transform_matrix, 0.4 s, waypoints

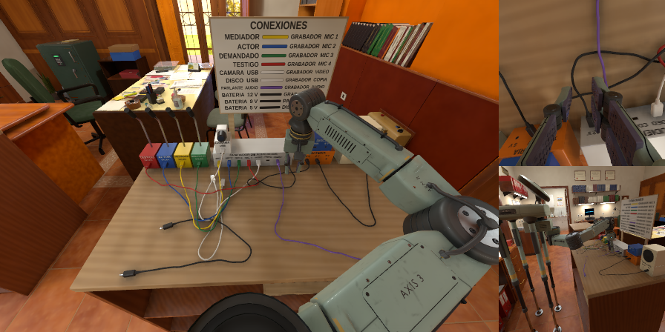R 720 -156 80, 12 -4 -99, 21 98 -1, 25. Base. Head 0 41. Camera 240 0 507, 75 0 -66, 0 -100 0
matrix: -0.970 0.210 0.123 0.720 0.206 0.978 -0.040 -0.156 -0.128 -0.013 -0.992 0.080; gripper: 0.025
base: 0.000 0.000 0.000
head: 0.001 0.719

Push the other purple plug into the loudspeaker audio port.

matrix: -0.767 0.633 0.108 0.624 0.622 0.774 -0.118 -0.222 -0.159 -0.023 -0.987 0.074
